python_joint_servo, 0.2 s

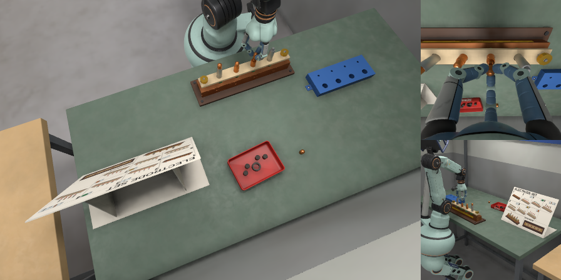R joints -25 -31 138 -5 61 -42, 183 79 137, 3 1 -100, 35 94 2, 10, tips 0 -13 146, 10 6 146, -12 7 146. Torso joints 166. Base. Camera 670 -168 760, -30 4 -95, 19 98 -2
arm.servo_j([-0.436, -0.540, 2.415, -0.096, 1.061, -0.739])
arm.gripper.move(0.010)
arm.move_thumb(0.000, -0.013, 0.146)
arm.move_index(0.010, 0.006, 0.146)
arm.move_middle(-0.012, 0.007, 0.146)
torso.move(0.166)
base.move(0.000, 0.000, 0.000)

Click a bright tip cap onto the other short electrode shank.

arm.servo_j([-0.434, -0.537, 2.420, -0.095, 1.052, -0.741])
arm.gripper.move(0.000)
arm.move_thumb(0.000, -0.001, 0.139)
arm.move_index(-0.006, -0.004, 0.135)
arm.move_middle(0.004, -0.002, 0.136)
